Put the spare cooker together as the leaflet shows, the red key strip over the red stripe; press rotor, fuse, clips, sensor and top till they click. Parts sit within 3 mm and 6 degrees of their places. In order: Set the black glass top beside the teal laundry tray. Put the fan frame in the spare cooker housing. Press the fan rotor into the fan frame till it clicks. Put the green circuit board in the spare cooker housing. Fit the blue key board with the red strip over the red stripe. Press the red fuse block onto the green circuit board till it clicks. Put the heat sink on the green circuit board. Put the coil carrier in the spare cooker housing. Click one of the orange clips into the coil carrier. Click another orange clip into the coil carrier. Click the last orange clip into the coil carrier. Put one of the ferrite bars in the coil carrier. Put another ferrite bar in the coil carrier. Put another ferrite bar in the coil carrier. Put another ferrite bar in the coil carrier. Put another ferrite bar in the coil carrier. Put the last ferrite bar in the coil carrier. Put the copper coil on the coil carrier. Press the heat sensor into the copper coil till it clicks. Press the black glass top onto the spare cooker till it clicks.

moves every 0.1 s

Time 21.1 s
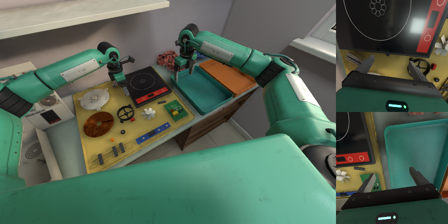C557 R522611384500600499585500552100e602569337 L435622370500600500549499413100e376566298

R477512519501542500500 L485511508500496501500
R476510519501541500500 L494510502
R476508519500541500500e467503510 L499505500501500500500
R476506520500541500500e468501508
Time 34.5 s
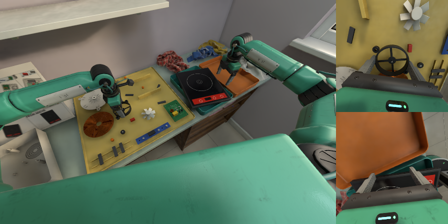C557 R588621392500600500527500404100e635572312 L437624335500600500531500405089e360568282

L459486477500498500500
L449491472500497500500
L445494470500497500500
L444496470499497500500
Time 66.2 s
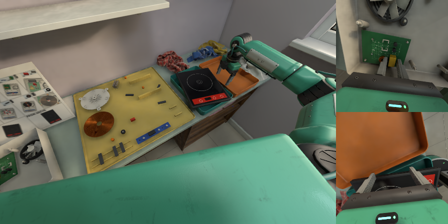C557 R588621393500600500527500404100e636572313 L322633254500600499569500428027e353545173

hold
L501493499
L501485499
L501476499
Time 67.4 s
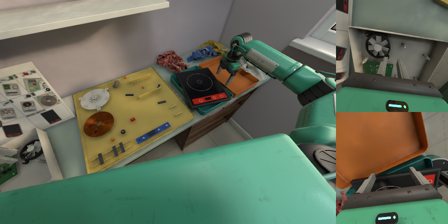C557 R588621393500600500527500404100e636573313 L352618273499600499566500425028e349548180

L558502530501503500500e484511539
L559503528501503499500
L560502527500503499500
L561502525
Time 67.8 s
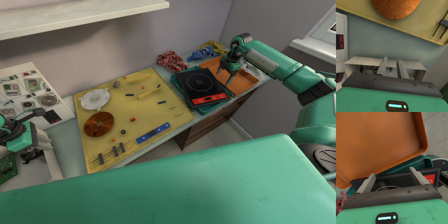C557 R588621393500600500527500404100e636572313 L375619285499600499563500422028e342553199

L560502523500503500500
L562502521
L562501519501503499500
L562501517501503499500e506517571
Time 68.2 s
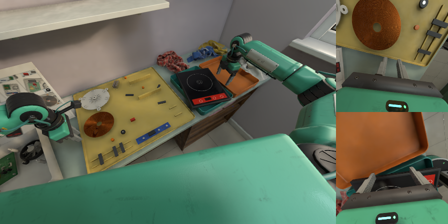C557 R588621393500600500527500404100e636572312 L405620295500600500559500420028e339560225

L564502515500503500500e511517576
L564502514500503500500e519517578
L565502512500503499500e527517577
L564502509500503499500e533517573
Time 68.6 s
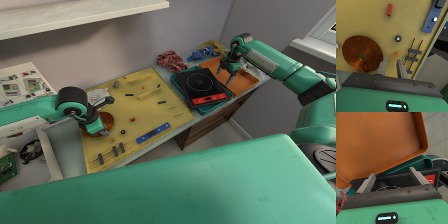C557 R588621393500600500527500404100e636572312 L429621301499600499556500417028e347568259

L564502507500503500500e539515571
L565502505501503500500
L565501504501503499500
L561502502500503499500
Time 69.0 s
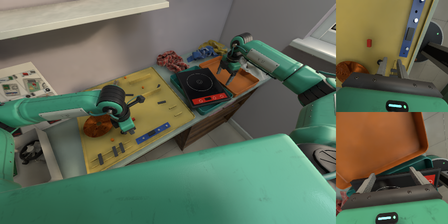C557 R588621392500600500527500404100e636572312 L461622304499600500552500415028e367574288

L555504501
L546508500500502499500
L535513500
L520515500
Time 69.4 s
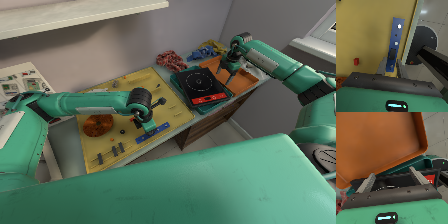C557 R588621392500600500527500404100e635572312 L479627304499600499550500414028e386579303

L508515499
L501510499
hold
hold
hold
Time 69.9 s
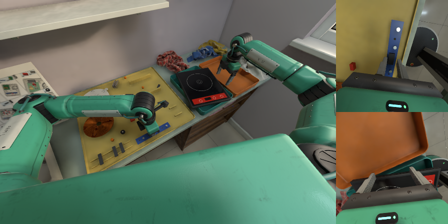C557 R588621392500600500527500404100e635572312 L481630305500600499550500414028e388582304

hold
hold
L498499499
hold
hold
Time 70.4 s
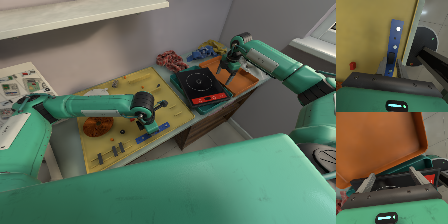C557 R588621392500600500527500404100e635572312 L480630305500600499550500414028e388582303

L499503499500499500500
L499506500500498500500
L499508500500498500500
L499509500
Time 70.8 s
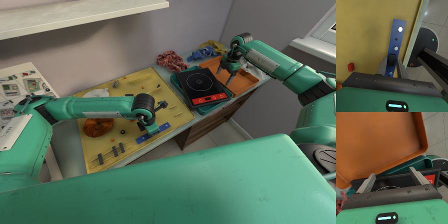C557 R588621392500600500527500404100e635572312 L480633305500600499552499415028e388583303

L499507500
L499504499
hold
hold
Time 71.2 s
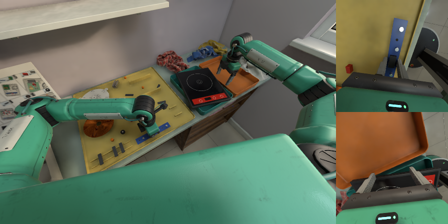C557 R588621392500600500527500404100e635572312 L480635305500600499552499415028e387585302

L500500499501500500472
hold
L499499499500500500500
L499499499
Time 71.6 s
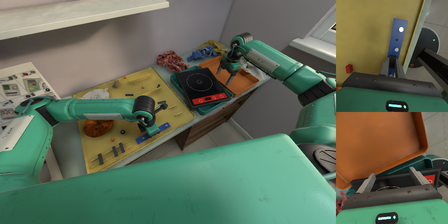C557 R588621392500600500527500404100e635572312 L480635305500600500552500415016e388585302

hold
hold
L500491499
L499482499e499487504
L496476498
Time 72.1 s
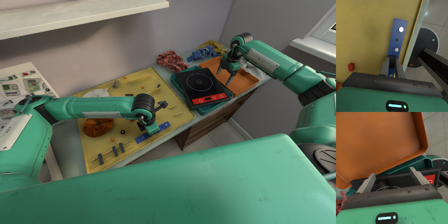C557 R588621392500600500527500404100e635572312 L480632305500600500552500415016e388582303

L490475498
L474478497499499500500
L458484496
L444490495499498499500
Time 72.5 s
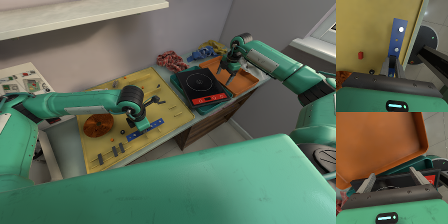C557 R588622392499600500527500404100e635572312 L469623304500600499553499415016e377576298

L437494494
L436497493499497500500
L436498493499497500500
L436498492499497500500
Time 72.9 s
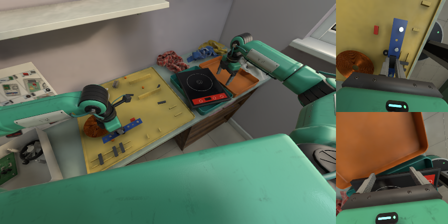C557 R588621392500600500527500404100e636572312 L442621302501600498556497417016e354571272

L436498492499497500500
L437497491500497500500e472481431
L437497489500497500500
L437497487499497500500
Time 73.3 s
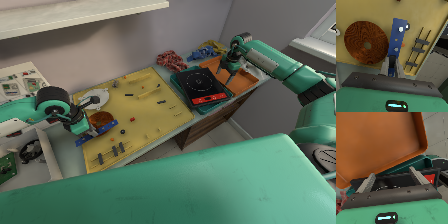C557 R588621393500600500527500404100e636572312 L415620298502600497560496420016e341564241

L437498485499497500500
L438498481499497500500
L440497477
L444496470500498500500
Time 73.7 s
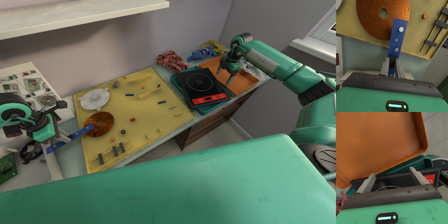C557 R588621393500600500527500404100e636572312 L388619290503600496563495422016e340556212

L449496464499497500500
L462496458499497500500
L474496452499497500500e519485445
L482495445499497500500e525485440
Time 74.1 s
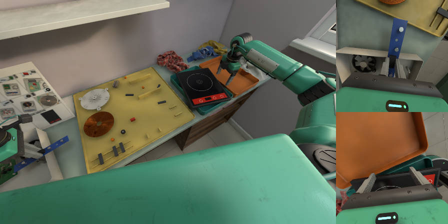C557 R588621393500600500527500404100e636572313 L370618273504600495566494425016e347548186

L485494440499497500500e532482438
L487496440e537481442
L489501445499498499500e537484451
L491506455e532488463
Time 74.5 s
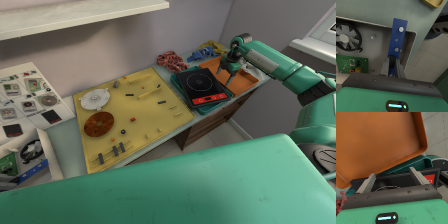C557 R588621393500600500527500404100e635572313 L364617248504600495569493428016e362541160

L493511466e524491474
L496515480
L498516491
L499512497
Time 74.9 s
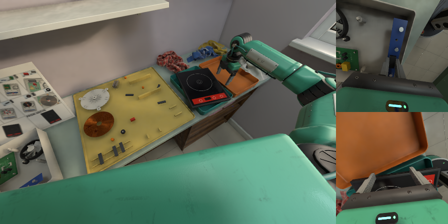C557 R588621393500600500527500404100e635572313 L362623238505600494569492428016e369538154

L500507499
L501503499
L501502499
hold
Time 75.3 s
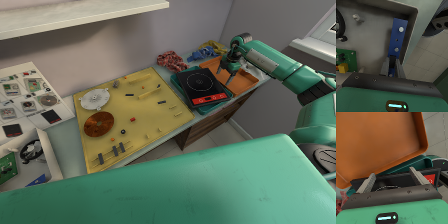C557 R588621393500600500527500404100e635572313 L362625238505600494569492428016e368538154

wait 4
L501499499
hold
hold
L501500499
hold
L500501499
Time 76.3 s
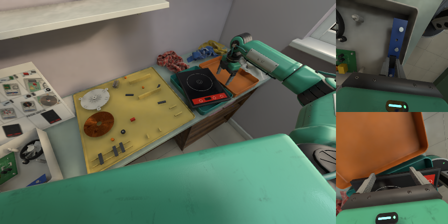C557 R588621393500600500527500404100e635572313 L363626238505600494569492428016e368538154

L499502499500499500500
L500503499
L500503499
L501503499
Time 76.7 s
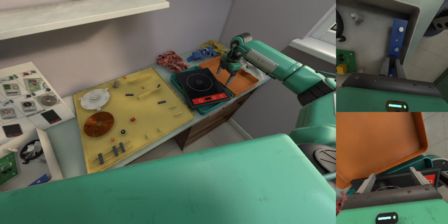C557 R588621393500600500527500404100e635572313 L362627238505600494569492428016e368538155

L500503499
L500502499
L501502499
L501502499
hold
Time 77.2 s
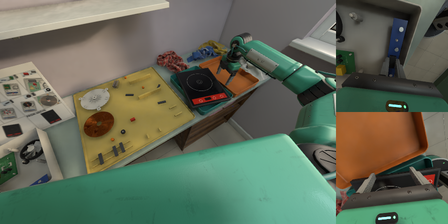C557 R588621393500600500527500404100e635572313 L362628238505600494569493428016e367538155

hold
L500501499
L500500499
L499500499
hold
L499501499500500501500
L499503500
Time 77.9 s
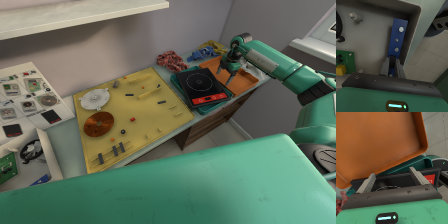C557 R588621393500600500527500404100e635572313 L362628238505600494569492428016e367538155

hold
L500500499500500500500
L499500499
hold
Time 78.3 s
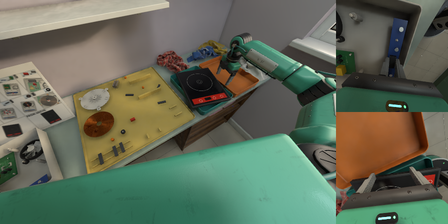C557 R588621393500600500527500404100e635572313 L362628238505600494569492428016e367538155

hold
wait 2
L500500500500500500515
L499500500500500501507
hold
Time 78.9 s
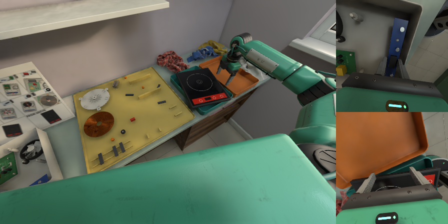C557 R588621393500600500527500404100e636572313 L362628238504600494569493428023e367538155

hold
L501499499
L501492499
L500484499
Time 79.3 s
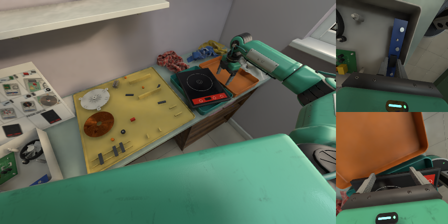C557 R588621393500600500527500404100e636572313 L362626238504600494569493428023e368537155

L501478504
L504477511501500500503
L508483526e483509517
L513491543501502500495e467516536
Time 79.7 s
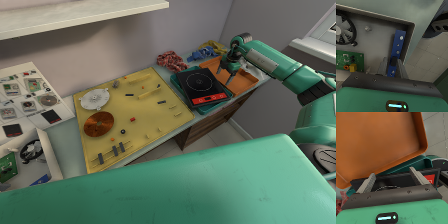C557 R588621393500600500527500404100e635572313 L364618247504600495569494428025e365538157

L516498554501503501500e459519551
L519502557501503501500
L528504555501503500500
L537503552501504501500
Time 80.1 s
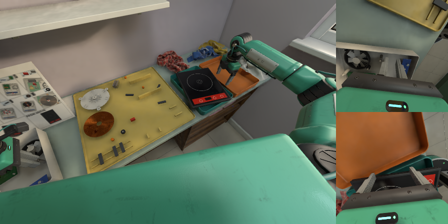C557 R588621393500600500527500404100e636572313 L375619271503600496565495424022e348546181

L543502548501504501500
L549502544501503500500
L552503541502503501500
L554503539502504501500e495523580
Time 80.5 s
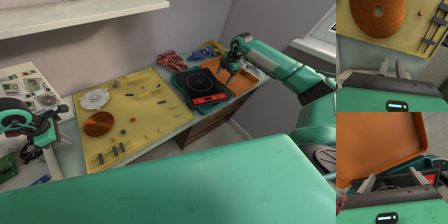C557 R588621393500600500527500404100e636572313 L393620288501600497562497421022e340557213

L553502537501504500500e502520579
L554501537501503500500e510519581
L555502535501503500500
L555502533502504500500
